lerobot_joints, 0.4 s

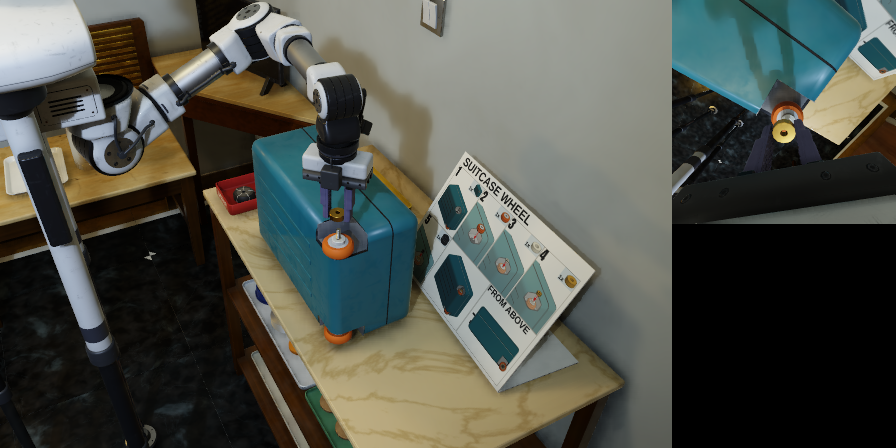R joints -13 112 81 107 66 91 -142, 562 -323 326, 0 0 -100, 71 -71 0, 28. Torso joints 665. Base. Camera 153 -1120 1006, 36 70 -62, 89 -45 0
{"j1.pos": -12.5, "j2.pos": 112.3, "j3.pos": 81.4, "j4.pos": 107.0, "j5.pos": 66.1, "j6.pos": 91.2, "j7.pos": -141.6, "grip.pos": 26, "t1.pos": 665.4, "forward.pos": 0.0, "left.pos": 0.0, "turn_left.pos": 0.0}

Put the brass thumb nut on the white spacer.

{"j1.pos": -11.0, "j2.pos": 111.7, "j3.pos": 83.0, "j4.pos": 106.9, "j5.pos": 67.2, "j6.pos": 90.0, "j7.pos": -142.3, "grip.pos": 0, "t1.pos": 665.4, "forward.pos": 0.0, "left.pos": 0.0, "turn_left.pos": 0.0}
